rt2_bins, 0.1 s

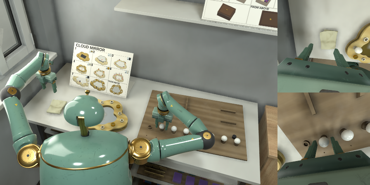R 428 -389 39, 0 0 -100, -39 -92 0, 46. L 674 269 141, 0 -1 -100, -46 -89 0, 70. Base. Camera -585 -162 1163, 76 -7 -65, -7 -100 2

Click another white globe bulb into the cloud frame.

0 129 127 128 128 128 128 165 128 128 128 128 128 128 93 128 128 128
